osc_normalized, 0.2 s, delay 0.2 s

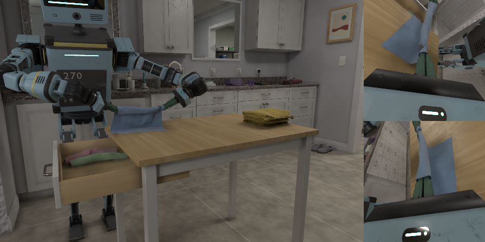R 487 99 863, -23 85 -48, 90 0 -44, 2. L 489 344 864, -23 -85 -48, -90 -1 44, 2. Base. Camera 1630 -150 1017, -87 45 -18, 46 89 -1

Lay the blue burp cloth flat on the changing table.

[-0.074, -0.004, -0.072, 0.000, 0.000, 0.000, 0.98, -0.076, 0.003, -0.070, 0.000, 0.000, 0.000, 1.00, 0.000, 0.000, 0.000]
